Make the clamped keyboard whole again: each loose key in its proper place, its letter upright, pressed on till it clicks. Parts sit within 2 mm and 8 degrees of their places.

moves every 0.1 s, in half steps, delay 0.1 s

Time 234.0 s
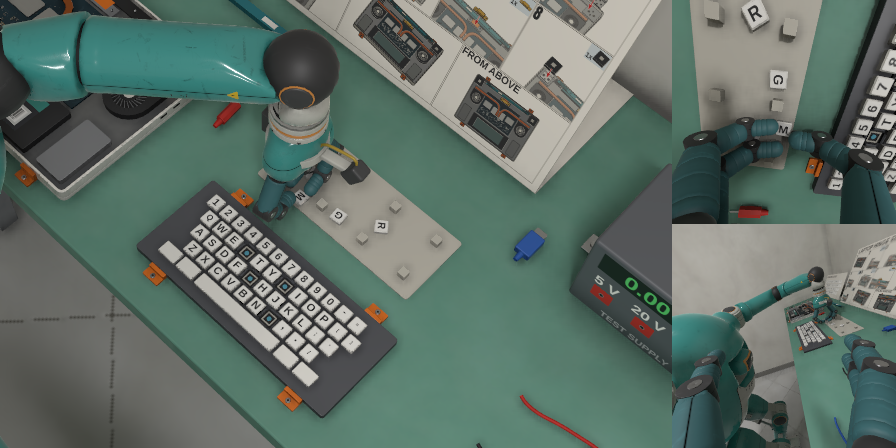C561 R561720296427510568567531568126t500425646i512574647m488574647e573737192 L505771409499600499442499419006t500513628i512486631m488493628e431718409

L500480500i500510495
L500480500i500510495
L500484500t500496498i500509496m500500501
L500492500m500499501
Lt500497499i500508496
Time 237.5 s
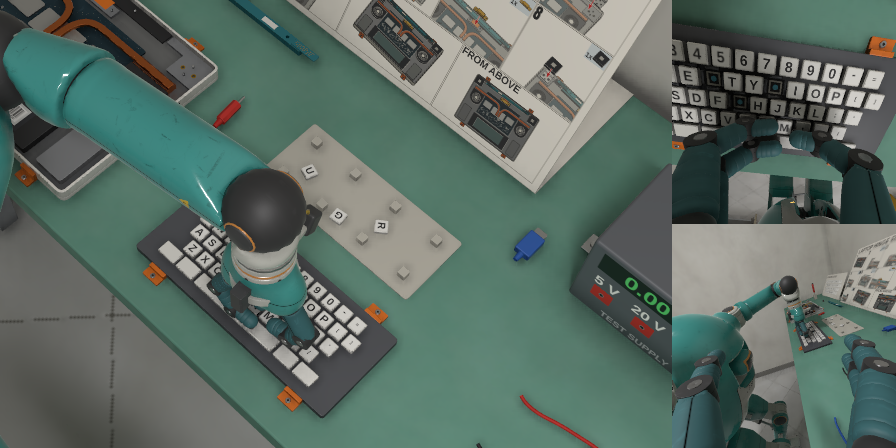C561 R561720296427510568567531568126t500425646i512574647m488574647e573737192 L498768370499600499579500439009t500514630i512486631m488490629e434712409

Li500496500
Lt500503500
hold
hold
Lt500499500
Lt500499500
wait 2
L499494504503500503500
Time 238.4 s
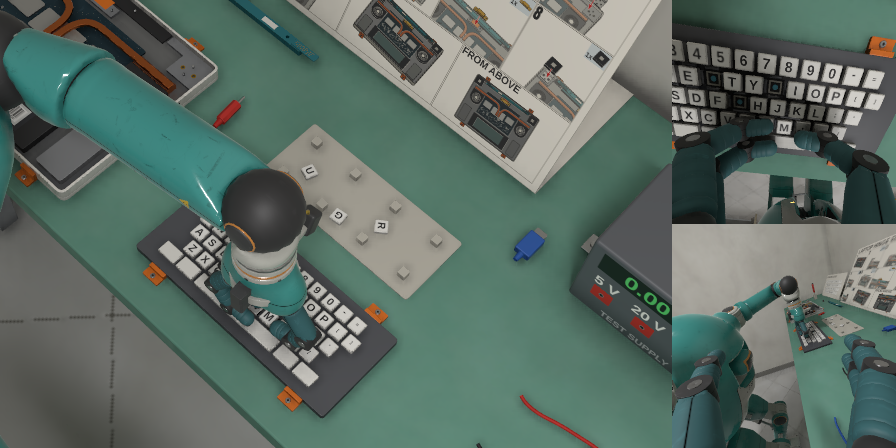C561 R561720296427510568567531568126t500425646i512574647m488574647e573737192 L498768370499600499579500439017t500518630i512482631m488486630e434712409

L495490509506500506500
L490492518509500511500i500501500m500498501
L486496523509500511500i500502500
L490500516506500508500t500499500
L496504507
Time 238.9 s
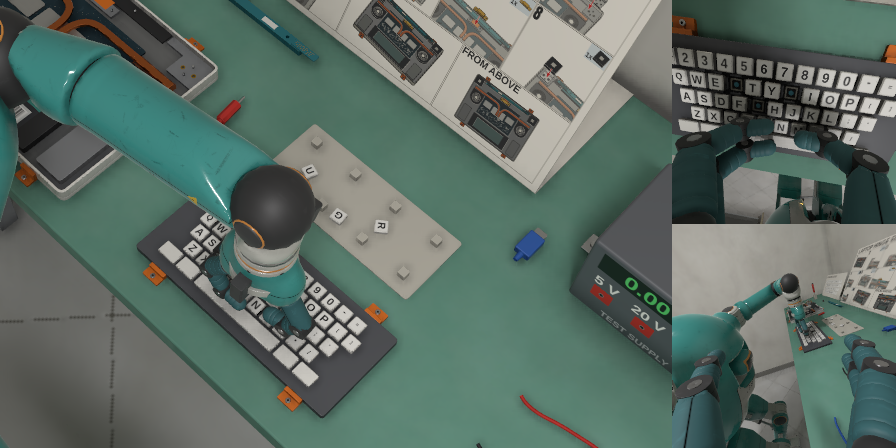C561 R561720296427510568567531568126t500425646i512574647m488574647e573737192 L496767374492599505579510439017t500518630i512483631m488485630e436711409

L499508502m500499500
L500510500
L500510500
L500510500
hold
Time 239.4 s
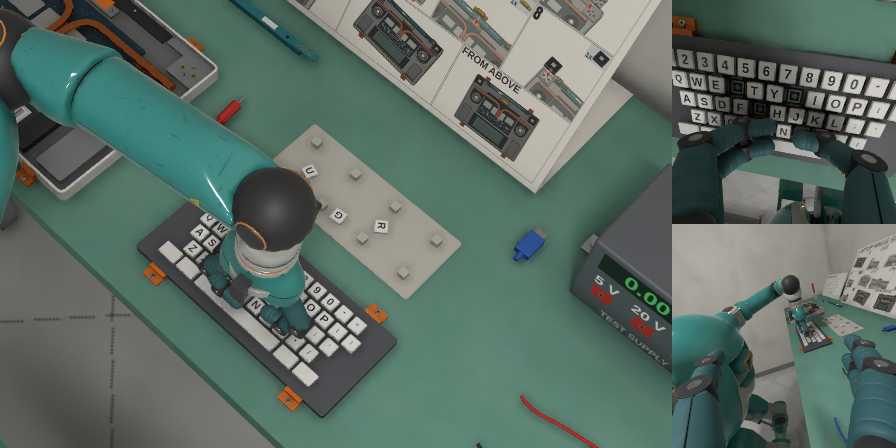C561 R561720296427510568567531568126t500425646i512574647m488574647e573737192 L496768374491599506579511439016t500517629i512483631m488484630e436711409

Lt500502501
Lt500502502
hold
L498504499
L498496499t500502503
L499488502t500503503
L513484511501496498500
L528486522499490496500t500500499
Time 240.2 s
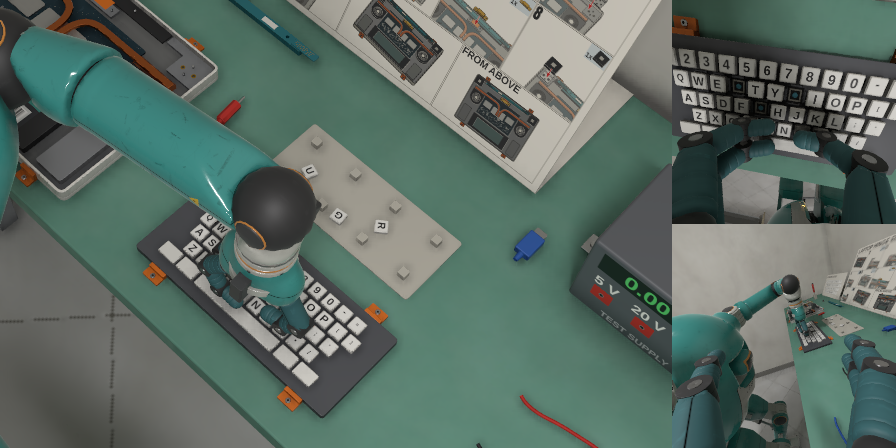C561 R561720296427510568567531568126t500425646i512574647m488574647e573737192 L495768374491599506579511439017t500518630i512483631m488484630e436711409

L540490533499486496500t500499499
L550492540499486497500
L560496548498484495500
L568500555498482495500
L571502558498482495500
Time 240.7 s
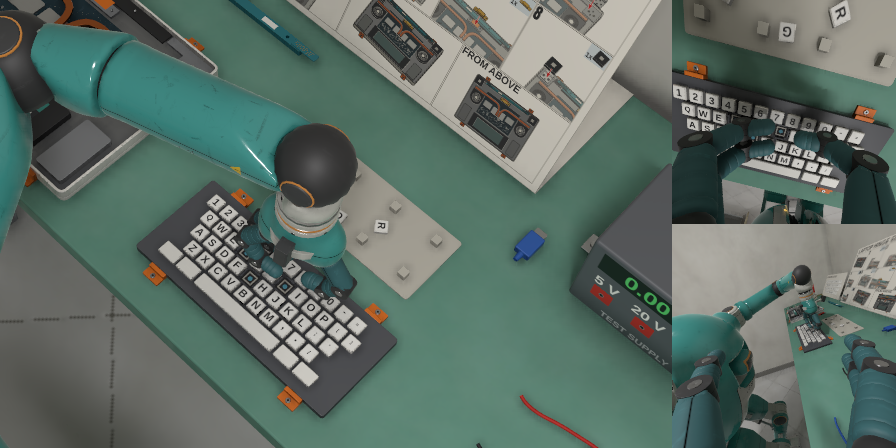C561 R561720296427510568567531568126t500425646i512574647m488574647e573737192 L507765384494600503586507449017t500518630i512483631m488484630e441711408

L572504556498484495500e544502490
L565506552500484494500
L555506544500484494500
L543510534499486496500
L533508526499490496500
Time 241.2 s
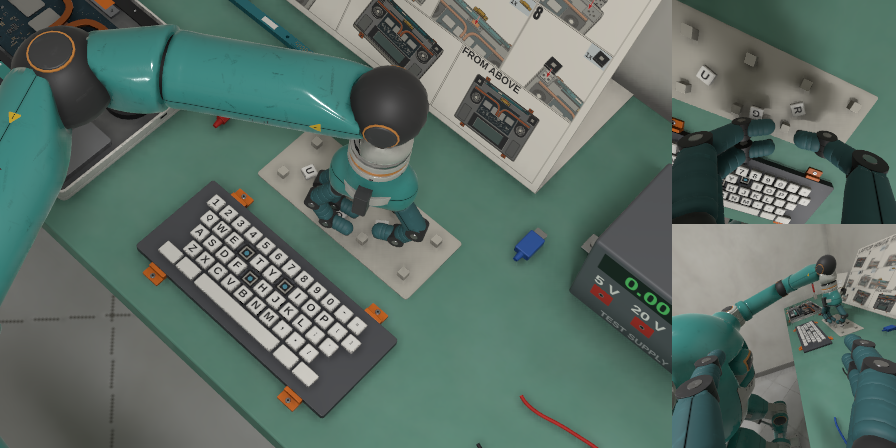C561 R561720296427510568567531568126t500425646i512574647m488574647e573737192 L525766398497600500593503464017t500518630i512483631m488484630e452713405

L520504515
hold
L500500500
hold
L500502500
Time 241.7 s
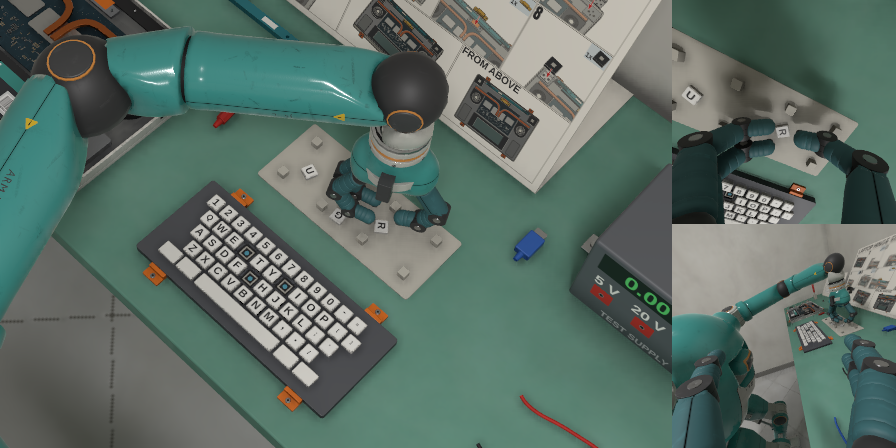C561 R561720296427510568567531568126t500425646i512574647m488574647e573737192 L530767402499600500595501468017t500518630i512483631m488484630e456714404

L500506500500498500500
L500512500
L498516499
L498516499
L499514502
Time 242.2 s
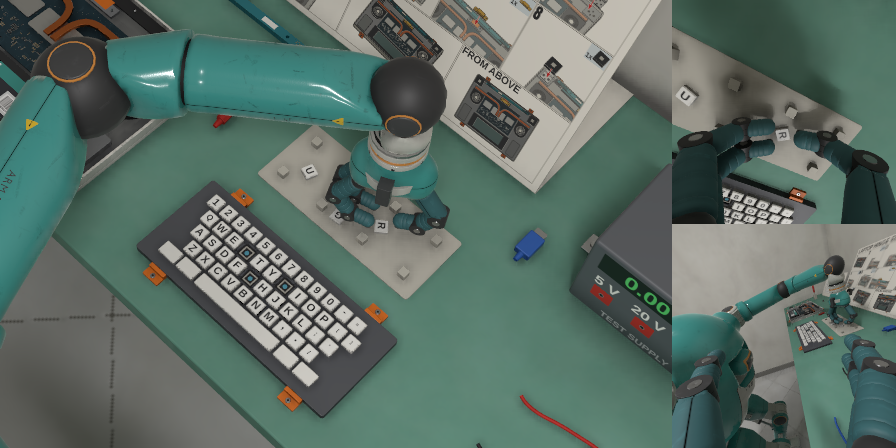C561 R561720296427510568567531568126t500425646i512574647m488574647e573737192 L530769401499600500595501469017t500518630i512483631m488484630e455715404

hold
L500504500
Lt500496499i500505499m500504500
Lt500495499m500505500
Lt500495500i500505500
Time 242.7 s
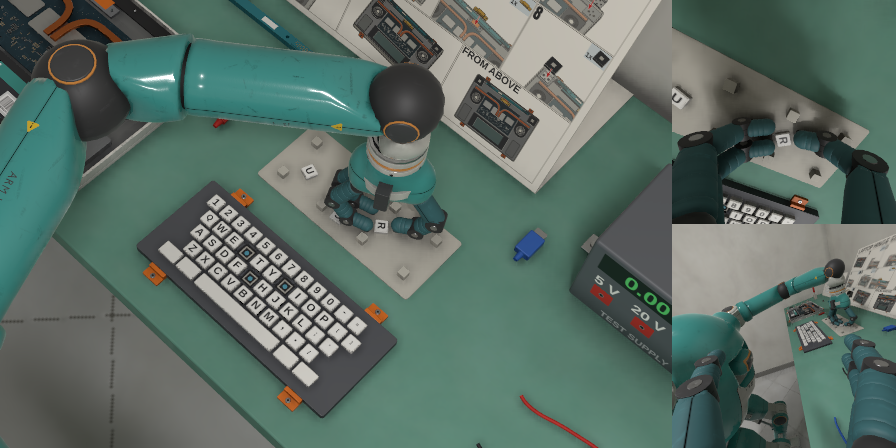C561 R561720296427510568567531568126t500425646i512574647m488574647e573737192 L529772402499600500595501469016t500517630i512484631m488484630e455716404

Li500503500m500504500
Lt500501500i500501500m500501500
Lt500498498i500502499m500503498
Lt500495496i500504498m500505497
Lt500494495i500504497m500506496
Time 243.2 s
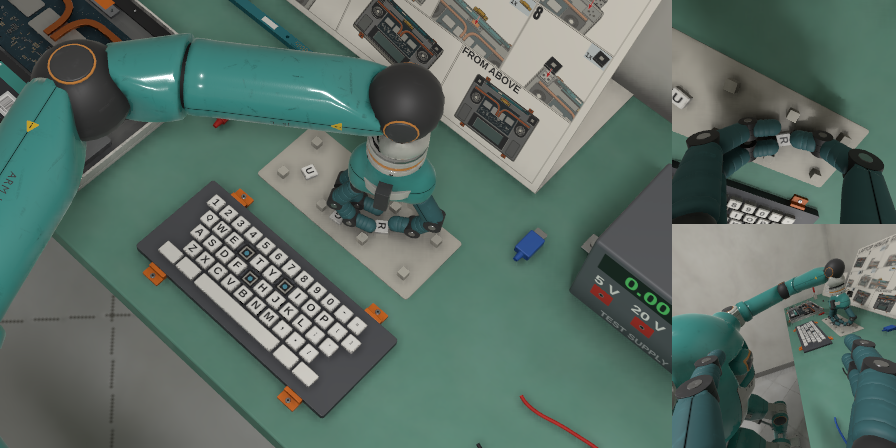C561 R561720296427510568567531568126t500425646i512574647m488574647e573737192 L529771402499600500595501469009t500514630i512489630m488488631e455716404

Lt500492496i500505498m500508497
L500496500t500493497i500503499m500509496
L500490500
L500484500i500501500m500510495
L500480500
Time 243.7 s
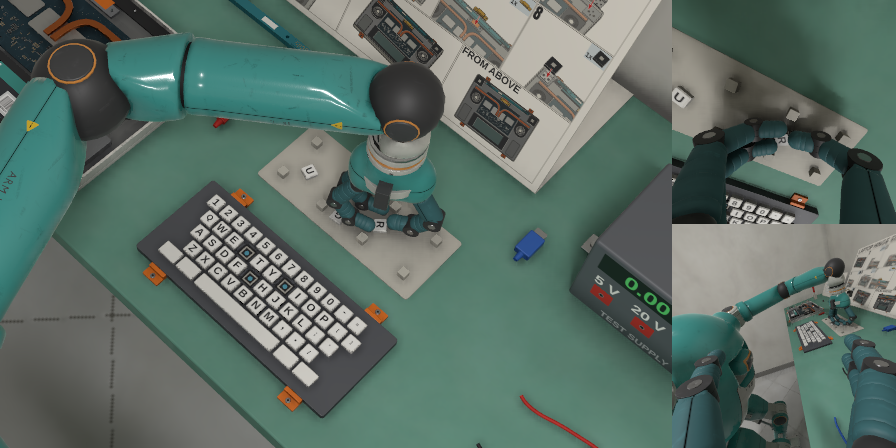C561 R561720296427510568567531568126t500425646i512574647m488574647e573737192 L529771402499600500595501469005t500512629i512495628m488486632e455716404

L500482500t500496498i500499501m500509496
L500484500
Lt500497499i500498501m500508496
Lm500507496
L500500500t500498499
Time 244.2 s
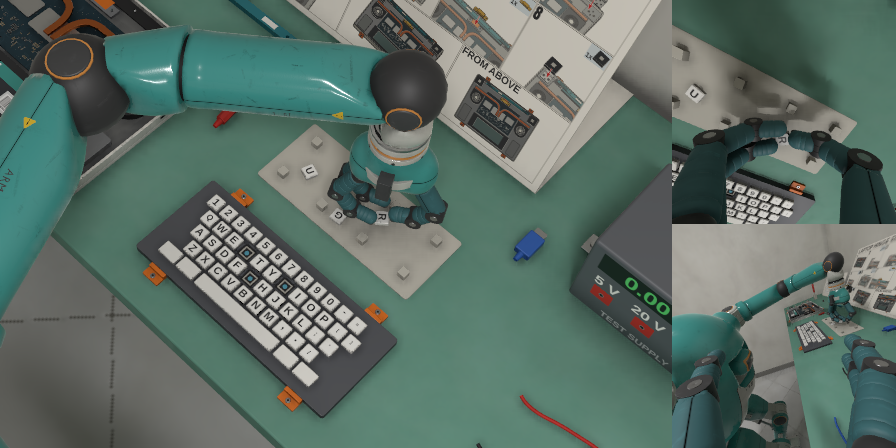C561 R561720296427510568567531568126t500425646i512574647m488574647e573737192 L529766402499600500595501469005t500513630i512494628m488487632e455714404

Li500499501m500506497
L498500499500496500500i500499501
L482496496500484500500
L462492489500468500500
L440490484500456500500
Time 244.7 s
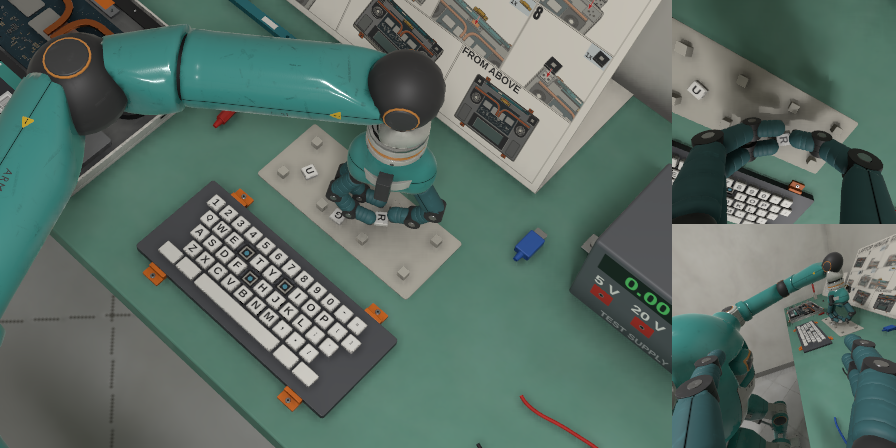C561 R561720296427510568567531568126t500425646i512574647m488574647e573737192 L528766401499600500596501474006t500514630i512493629m488487631e454713405

L426492481500450500500
L415496477498444499500
L408500473498440499500
L413504476500442500500i500499500e418486506
L421506479499446502500e426484500
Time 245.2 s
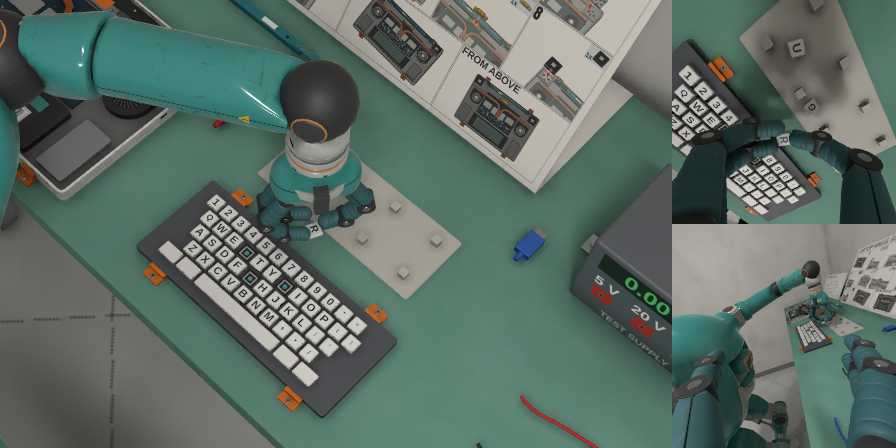C561 R561720296427510568567531568126t500425646i512574647m488574647e573737192 L508764395500600500598499522006t500514630i512493630m488488631e434711409

L438508483497452501500
L455510489497460501500
L475510493497478501500
Li500501500
hold
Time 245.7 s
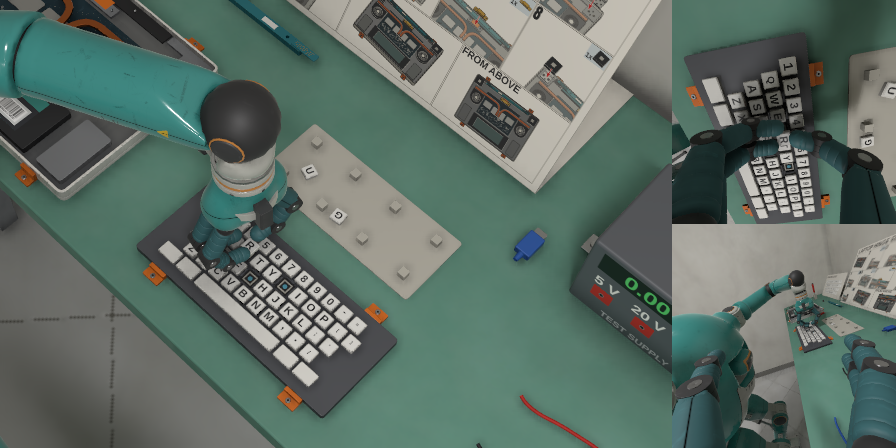C561 R561720296427510568567531568126t500425646i512574647m488574647e573737192 L492767391500600500582500557007t500514630i512492630m488488631e419709408

Lt500496498
L500500500
L498502499502498501500t500497498
L496504501
L496506501
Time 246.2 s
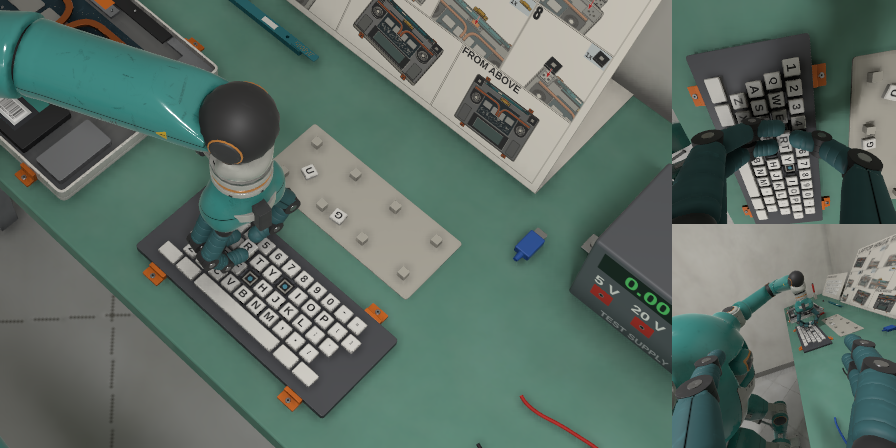C561 R561720296427510568567531568126t500425646i512574647m488574647e573737192 L492767391500600500581500558006t500514630i512493630m488488631e419709408

L497508501i500499500
L500508500
Lt500498498m500504498
Lt500499499i500501500m500501499
Lt500501500i500499500m500499500
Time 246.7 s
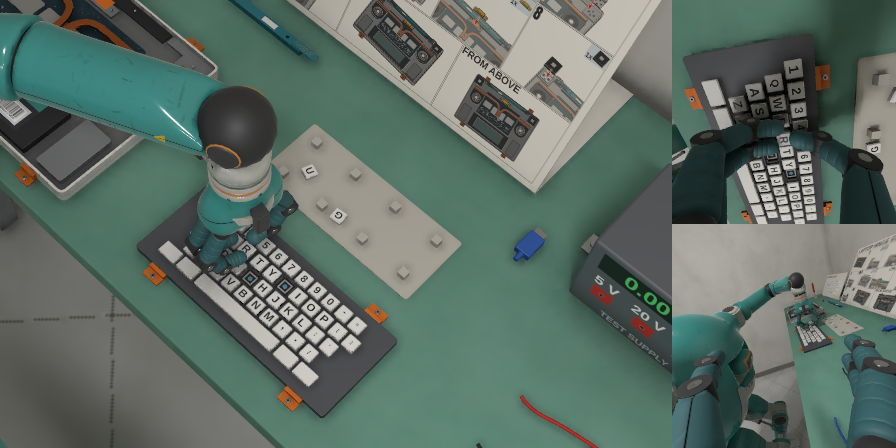C561 R561720296427510568567531568126t500425646i512574647m488574647e573737192 L492768391500600500581500558007t500514630i512492630m488488631e419710408

Lt500502500i500498500m500498500
Lt500504500i500496500m500496500
Lt500504500i500493501m500496500
Lt500502500
Li500495501
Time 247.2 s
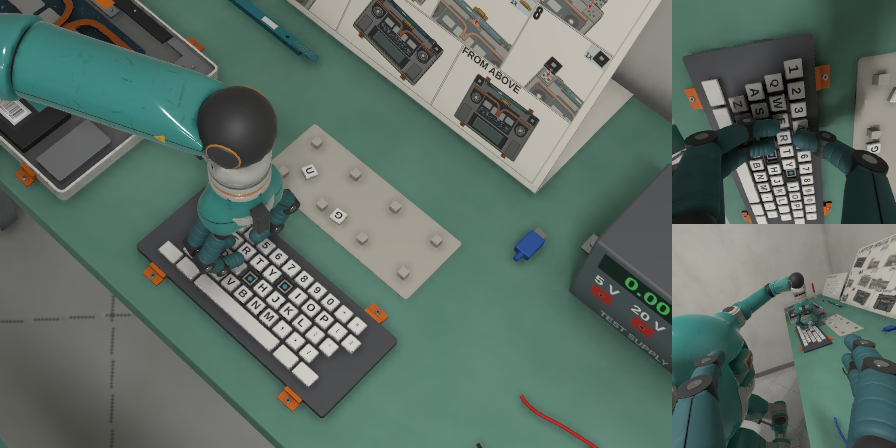C561 R561720296427510568567531568126t500425646i512574647m488574647e573737192 L492768391500600500581500558015t500518630i512487630m488484631e419710408

Lm500500499
hold
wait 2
L499496497496500505500
L494490492495500509500
L488492485492500510500
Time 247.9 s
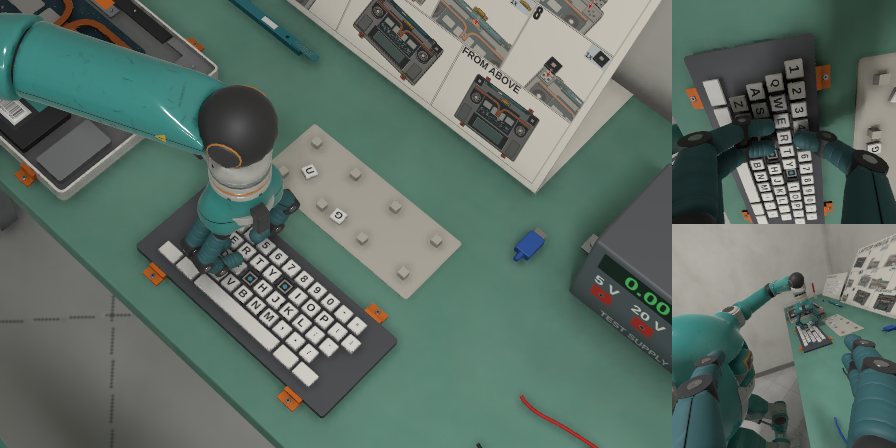C561 R561720296427510568567531568126t500425646i512574647m488574647e573737192 L492768391498600499581502558017t500518630i512483631m488484630e420710409

L486496480492500512500
L490500486
L498504495
L498510499
L500510500
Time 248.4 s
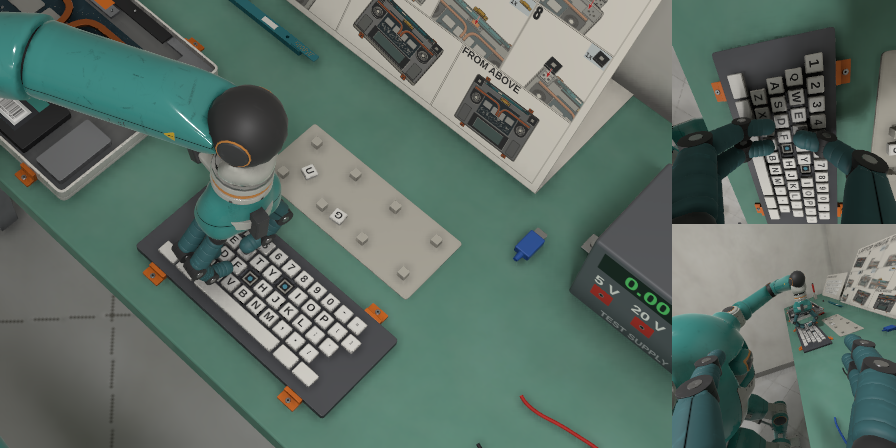C561 R561720296427510568567531568126t500425646i512574647m488574647e573737192 L489767388491599494581510558017t500518630i512483631m488484630e421710409

L500508500
L500510500
hold
hold
hold
L498496499t500500501i500501500m500501500
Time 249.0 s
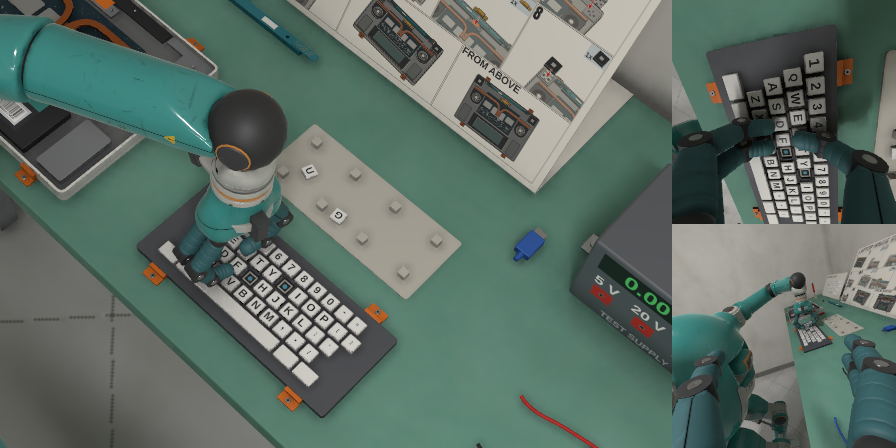C561 R561720296427510568567531568126t500425646i512574647m488574647e573737192 L489769388492600495581510558016t500517628i512483631m488484630e421710409

L499488502t500498500i500503499m500502499
L510484514t500496499i500504499m500503499
L521484526501498498500t500500501i500501500m500500501
L532488541503496497500t500501501i500499501m500499501
L542492555504494495500t500502501
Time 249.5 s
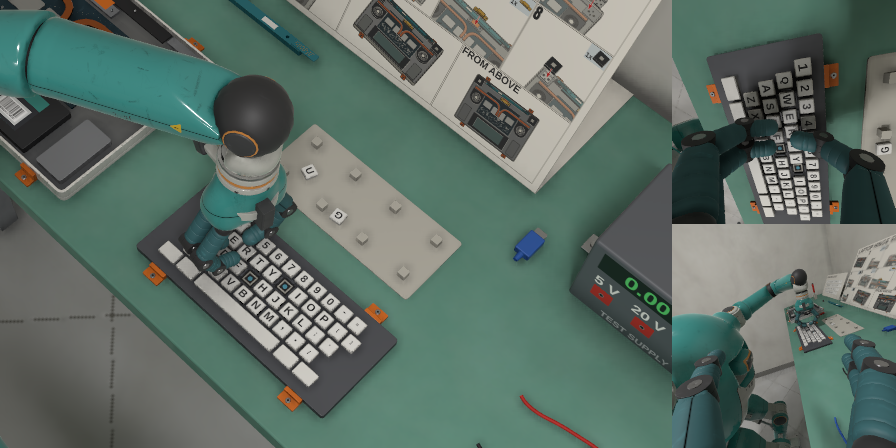C561 R561720296427510568567531568126t500425646i512574647m488574647e573737192 L491766391492600494581510558012t500515629i512486630m488485630e423710409

L549498566504494495500i500499500e534502501
L552502571504496495500e536500500
L551504566506496494500
L545506560506494494500
L536510548504496495500
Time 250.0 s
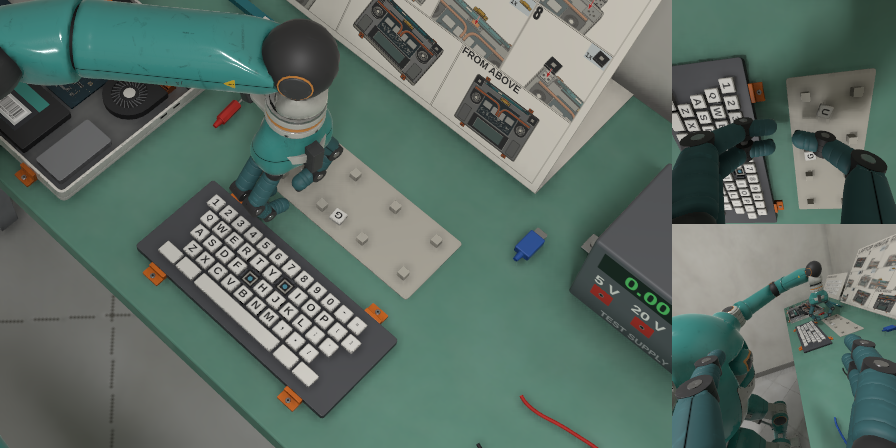C561 R561720296427510568567531568126t500425646i512574647m488574647e573737192 L504765408496600498578504562015t500517630i512485631m488484631e432710409

L527510537504496495500
L514506520
hold
hold
hold
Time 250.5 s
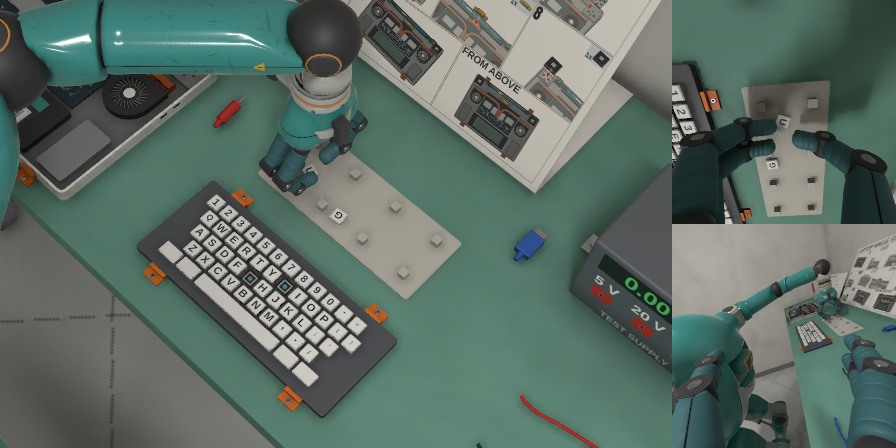C561 R561720296427510568567531568126t500425646i512574647m488574647e573737192 L510767416499600500576501564015t500517630i512485631m488484631e436712409

L500506500
L500512500
L501516498
L501516498
L500512500
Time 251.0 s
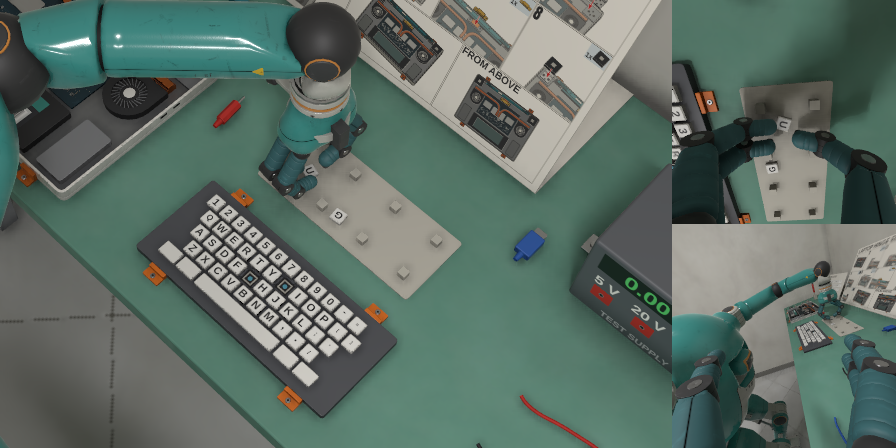C561 R561720296427510568567531568126t500425646i512574647m488574647e573737192 L510769416500600500576500565015t500517630i512485631m488484631e436713409

L500508500
hold
L500502500
Lt500495500i500504500m500504500
Li500505500m500505500
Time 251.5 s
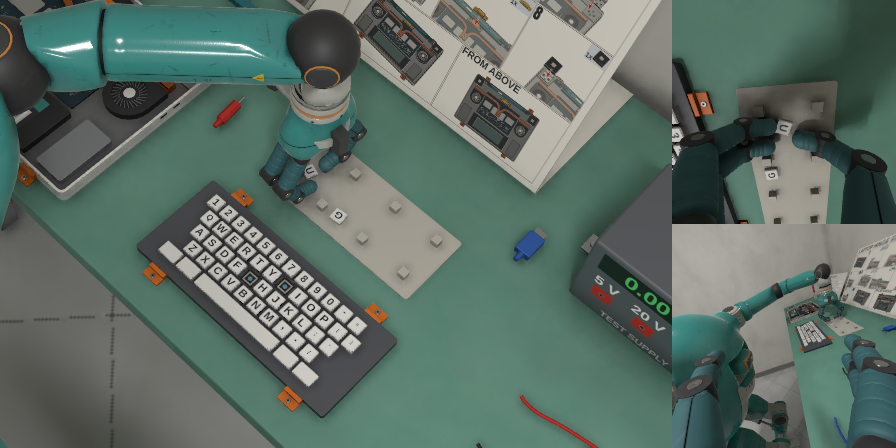C561 R561720296427510568567531568126t500425646i512574647m488574647e573737192 L510771416499600500576500564015t500517630i512485631m488484631e436714409

Lt500498500i500502500m500502500
Lt500498498i500502499m500501499
Lt500495496i500504497m500503498
Lt500493495i500506496m500505497
hold
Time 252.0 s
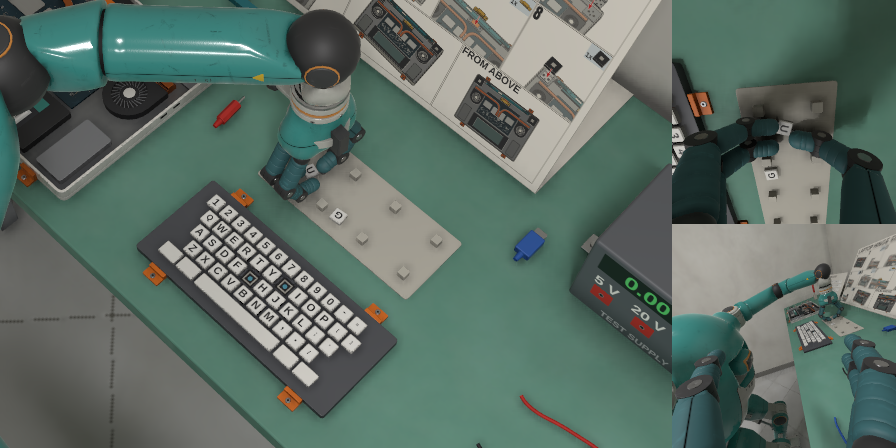C561 R561720296427510568567531568126t500425646i512574647m488574647e573737192 L510771416500600500576500564008t500513629i512487631m488488630e436714409

L500496500t500494497i500509496m500503499
L500490500
L500484500i500510495
L500480500t500494498m500501500
L500480500
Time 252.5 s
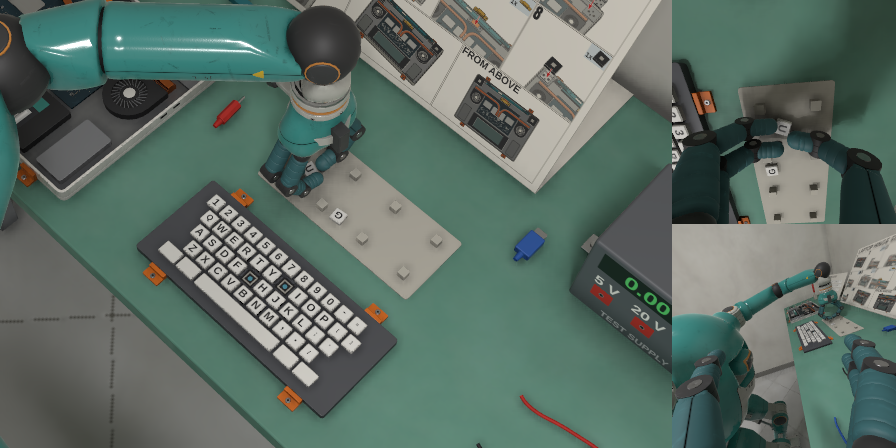C561 R561720296427510568567531568126t500425646i512574647m488574647e573737192 L510769416500600500576500564005t500512629i512486632m488493628e436713409

L500484500t500495498
L500492500i500509496m500500501
Lt500496498i500508496m500499501
L500500500t500497498m500498501
Li500507496
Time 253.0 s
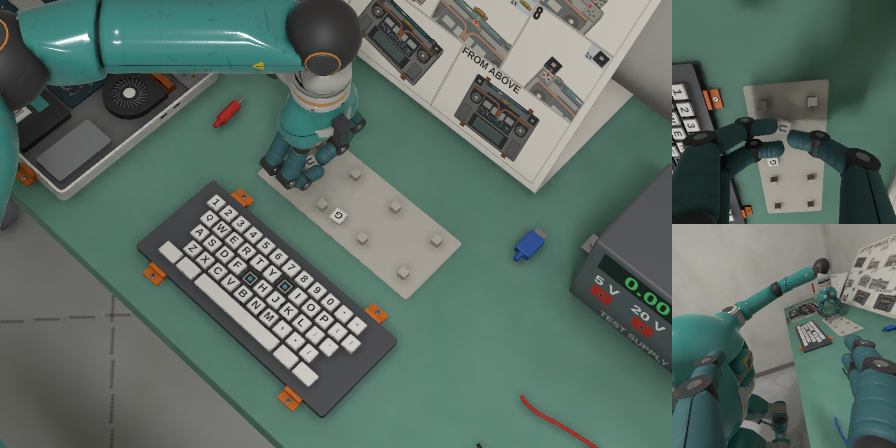C561 R561720296427510568567531568126t500425646i512574647m488574647e573737192 L510766416500600500576500565005t500512630i512486632m488493629e436712409

L501500498t500498499m500498501
L498496482500496500500i500506497
L494494462500490500500
L492492444500484500500t500497498i500506497
L490494431500482500500
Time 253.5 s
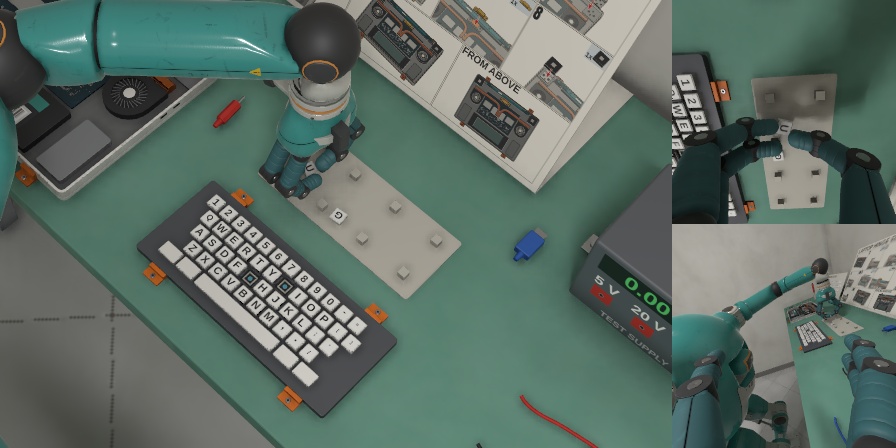C561 R561720296427510568567531568126t500425646i512574647m488574647e573737192 L510765412500600500574500567007t500513630i512487631m488491630e435711409

L488498418500482500500
L486500411500480500500e498492499
L488502413497480501500e503488499
L489504422497482501500
L491508440498486499500
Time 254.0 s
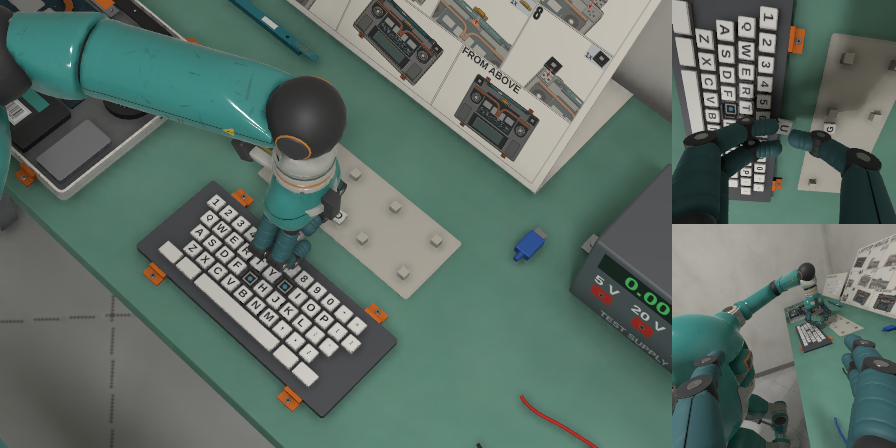C561 R561720296427510568567531568126t500425646i512574647m488574647e573737192 L507765390500600501561500579007t500513630i512487631m488491630e434709409

L494510456500488500500
L498508476
L499504491498498499500
hold
L499500502
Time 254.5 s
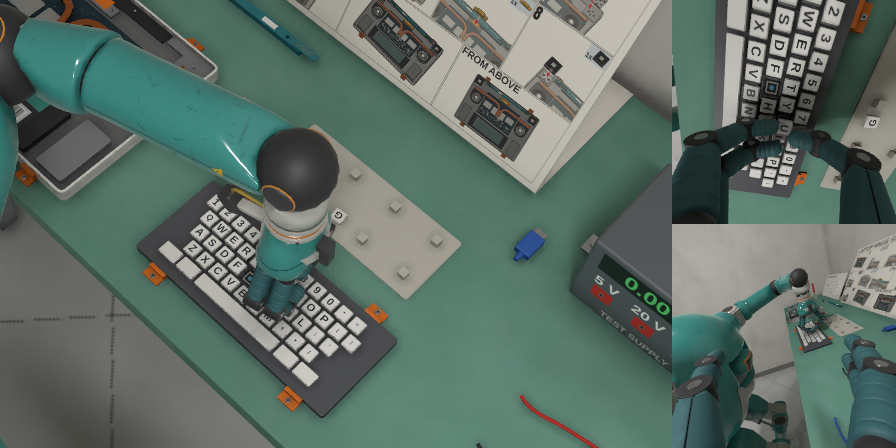C561 R561720296427510568567531568126t500425646i512574647m488574647e573737192 L505766380500600500554500584007t500513630i512487631m488491630e436709408

hold
L500502500499500502500
L498506499
L498508499
L499508502
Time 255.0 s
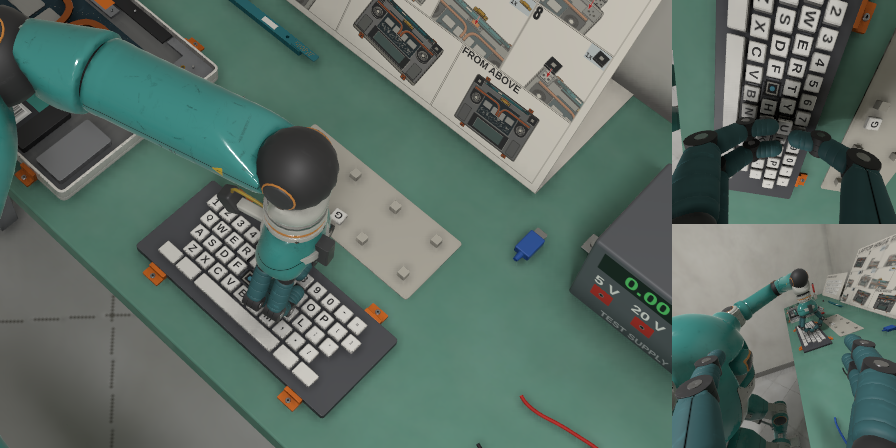C561 R561720296427510568567531568126t500425646i512574647m488574647e573737192 L505767380499600500554501584007t500513630i512487631m488491630e436710408

L499506502
L500504500t500497498i500504498
Lt500499499i500502499
Lt500501500i500499500m500499500
Lt500503500i500498500m500497500
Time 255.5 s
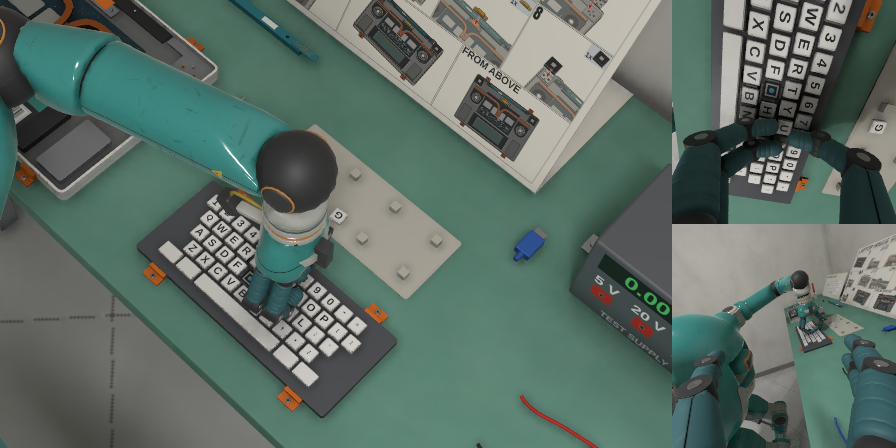C561 R561720296427510568567531568126t500425646i512574647m488574647e573737192 L505768380499600500554501584007t500513630i512487631m488491630e436710409

Lt500504500i500496500m500496500
Lt500504500i500497500m500494501
hold
Lt500501499
Lm500498500
